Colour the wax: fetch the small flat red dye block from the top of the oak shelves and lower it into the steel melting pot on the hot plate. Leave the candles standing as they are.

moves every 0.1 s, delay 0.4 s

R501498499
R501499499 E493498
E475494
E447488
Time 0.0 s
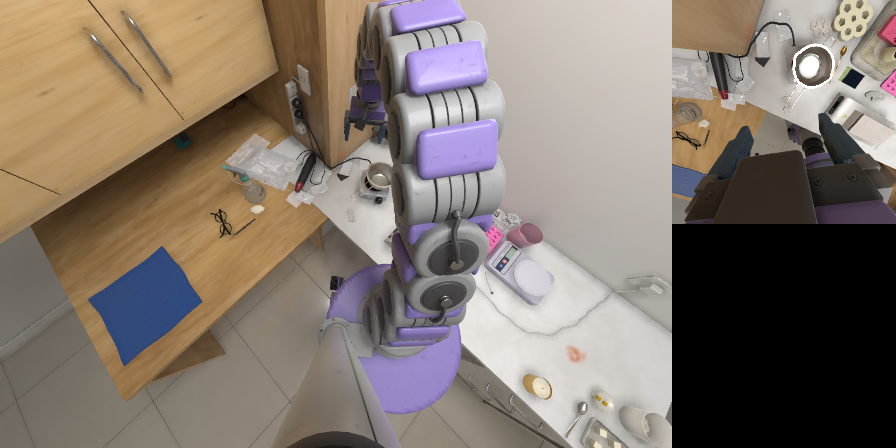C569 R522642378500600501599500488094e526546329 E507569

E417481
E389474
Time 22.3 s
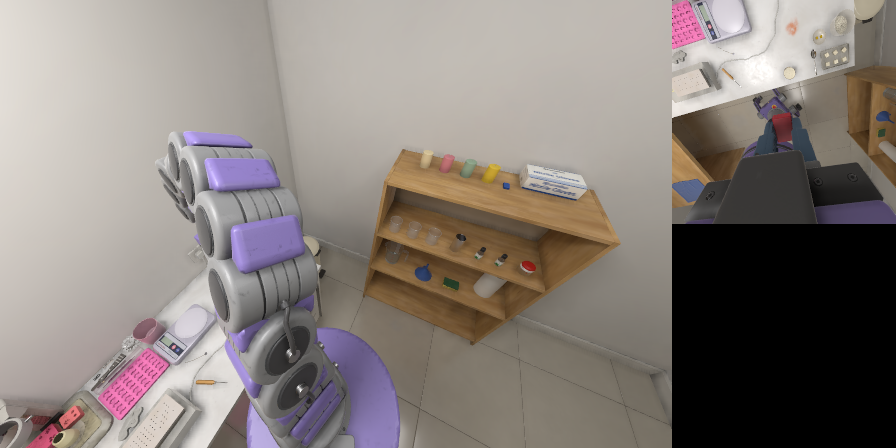C547 R420643349500600500551500586024e451544315 E411546

B557539576
B554537573
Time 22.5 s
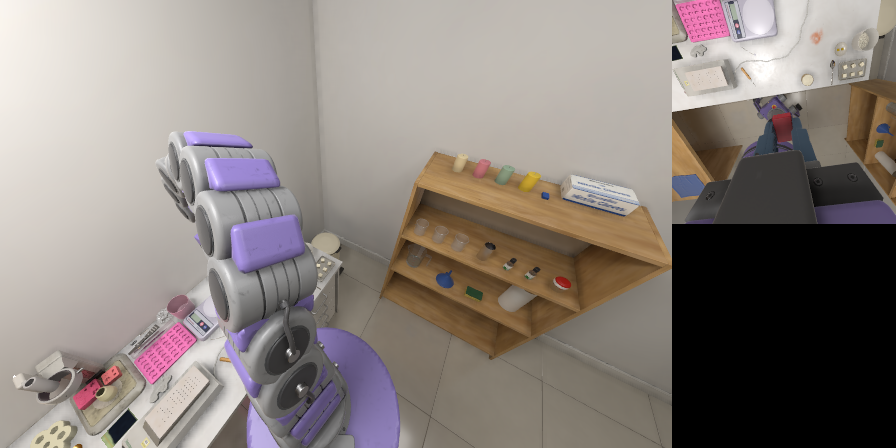C547 R420643349500600499551500586024e456544318 E411546

B552535569
B550533566
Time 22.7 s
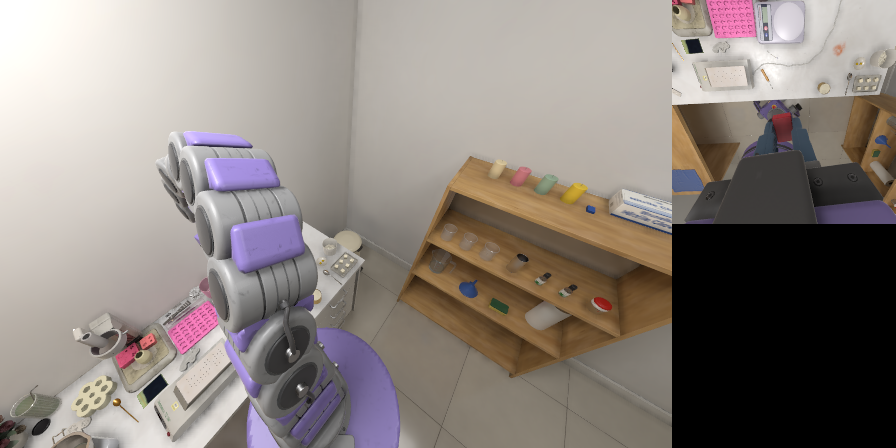C547 R420643348500600500551500586024e451544315 E411546

B544530560
B540527553
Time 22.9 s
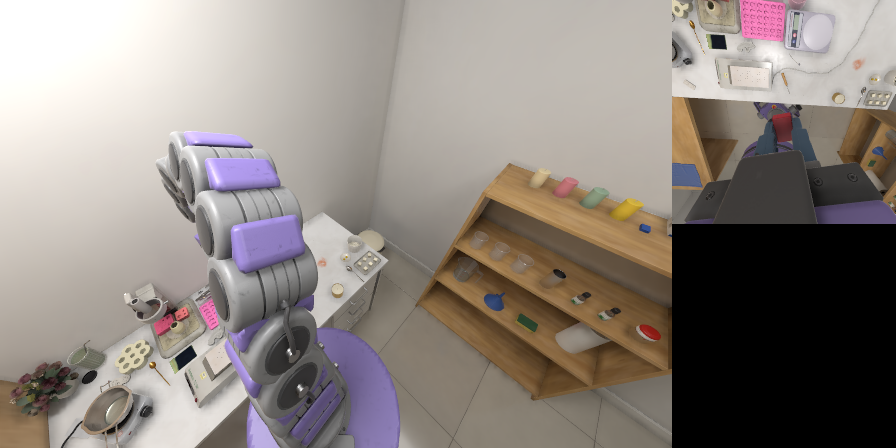C547 R420643349500600500551500586024e456544318 E411546

B535523545
B529519538
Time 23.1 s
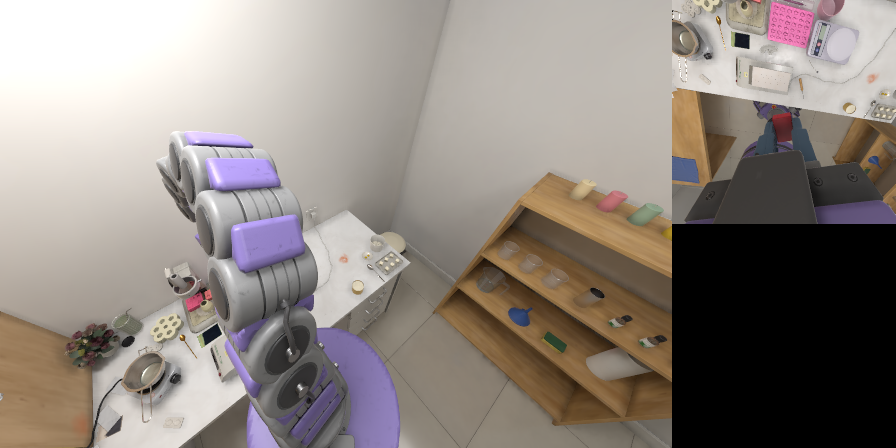C546 R420643349500600500551500586024e452544317 E411546

B521514529
B515509520
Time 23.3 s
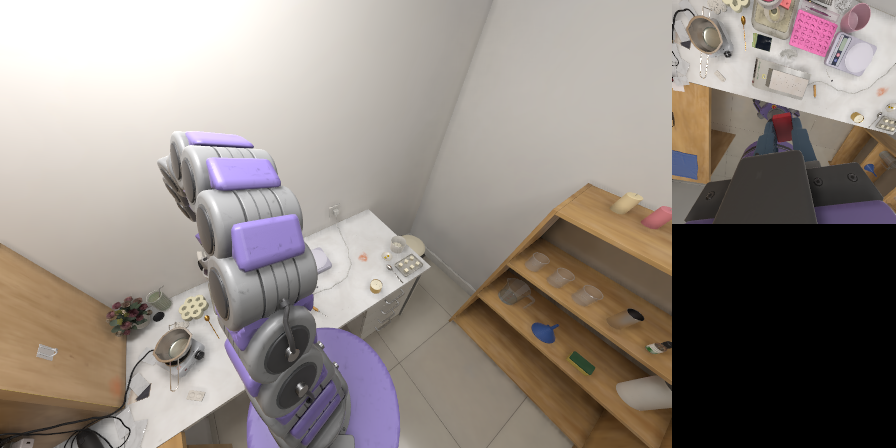C546 R420643350501600500551500586024e454544319 E411546

B508504510
hold
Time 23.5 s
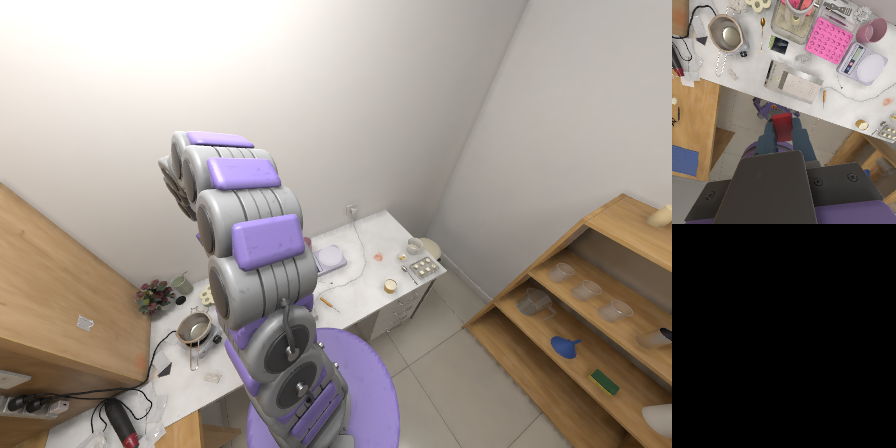C546 R420643351500600500551500586024e455544320 E411546

hold
hold
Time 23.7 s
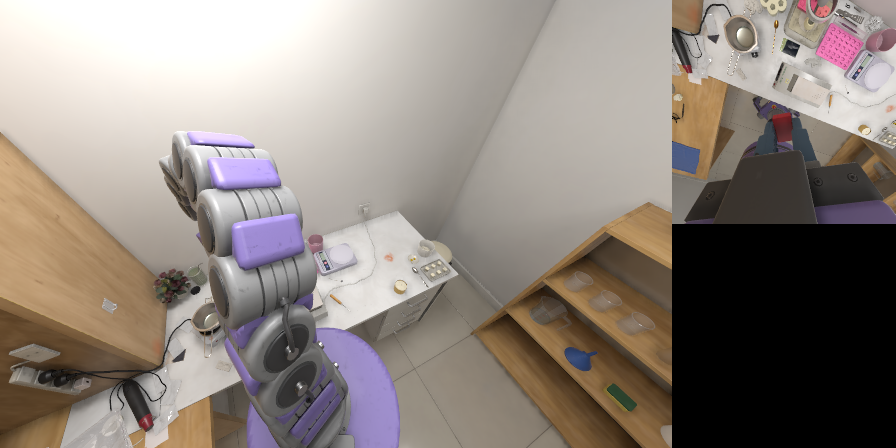C546 R420643351500600500551500586024e457544323 E411546

hold
hold
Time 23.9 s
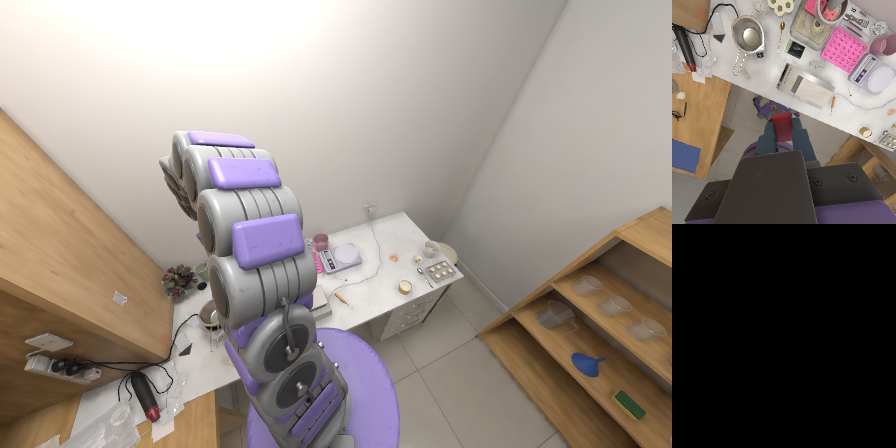C546 R420643351500600500551500586024e457544323 E411546

hold
hold
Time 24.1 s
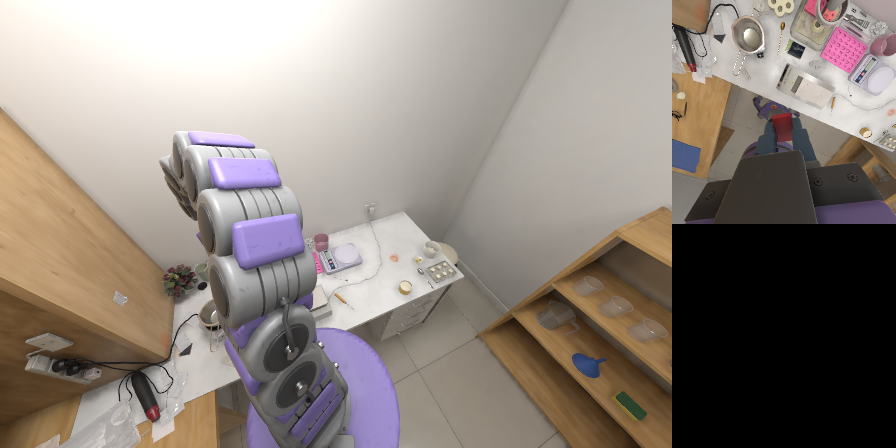C546 R420643351500600500551500586024e456544322 E411546

R495505498500499500500
R488512499500498500500
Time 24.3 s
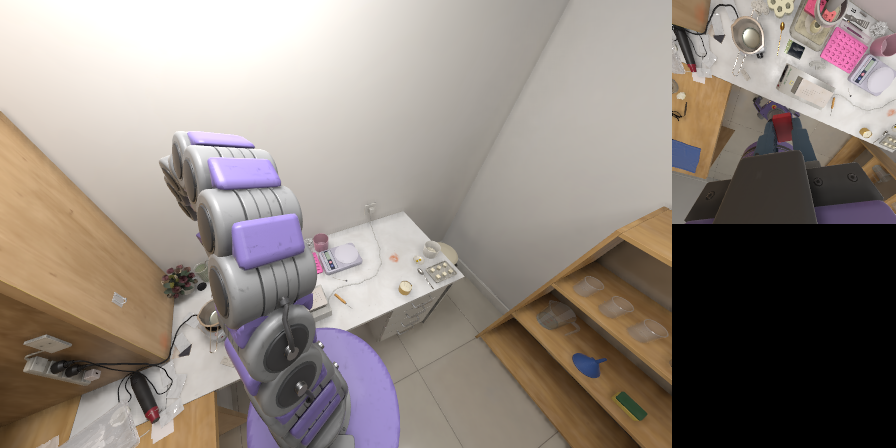C546 R420643351500600499551500586024e456544321 E411546

R482520501500497500500
R478526501501496501500
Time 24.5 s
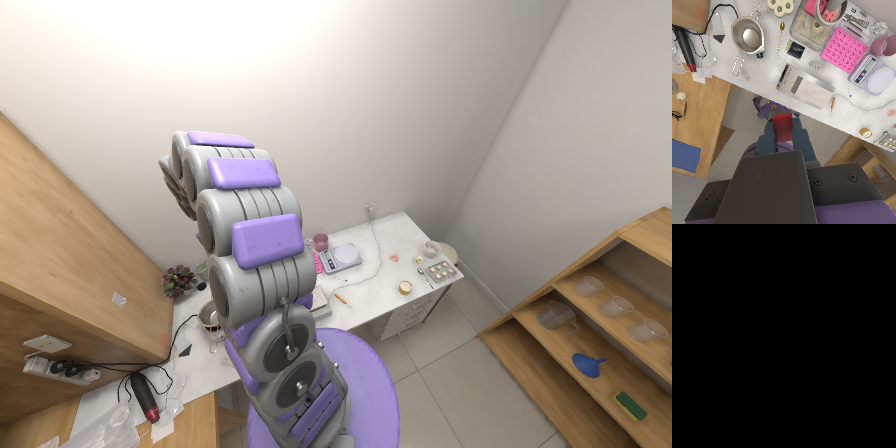C546 R420643351500600500551500586024e456544321 E411546

R474531501501495501500
R472536501501495501500
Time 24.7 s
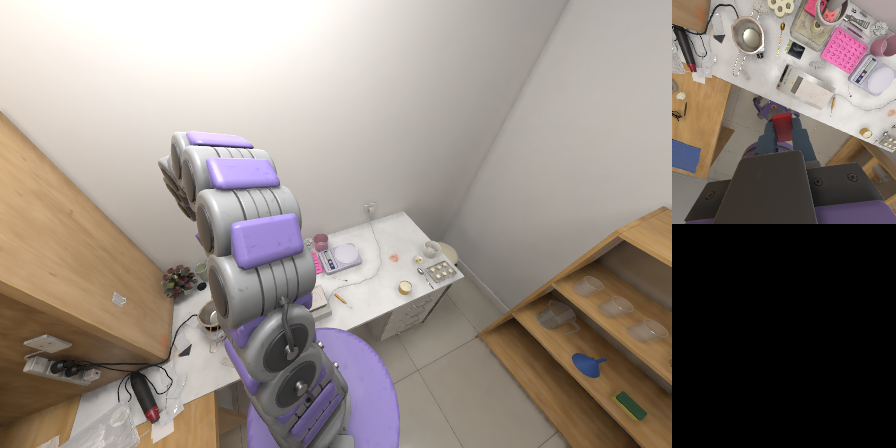C546 R418645351500600499550500586024e452546322 E411546

R471540501501496501500
R471541500501496501500
